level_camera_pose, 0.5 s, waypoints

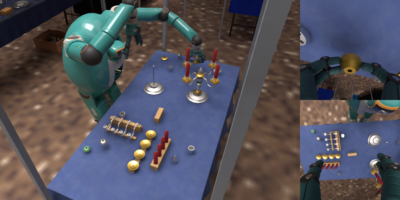R -97 663 1155, 0 100 0, 40 0 92, 126, tips 0 -75 146, 12 74 147, -12 74 147. L 332 1052 1634, 12 93 34, -99 7 14, 41, tips 0 31 130, 12 -27 131, -12 -26 131. Base. Camera 1883, -1 66 75, 100 2 0
R476666539500600500540500592126t500500500i500500500m500500500 L583763659512593534401507514041t500500500i500500500m500500500 B500500500

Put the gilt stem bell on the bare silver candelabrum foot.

L563728645512593534402506516026t500484493i500513495m500514493
